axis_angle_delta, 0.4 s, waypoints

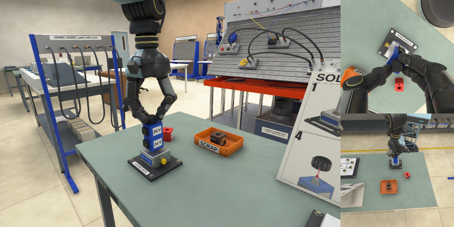R 705 7 964, 0 0 -100, -76 65 0, 20, tips 0 -23 175, 30 11 177, 0 21 177, -30 107 171. Camera 574 -483 1135, 34 88 -33, 93 -37 -4

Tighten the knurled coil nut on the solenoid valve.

position: 0.1 -0.2 0.0; rotation: 0.00 0.00 -1.00 20.3; gripper: 0.5; thumb: 0.0 2.4 -1.1; index: 0.0 -1.8 -0.8; middle: 0.0 -2.0 -0.8; ring: 0.0 -0.5 0.3
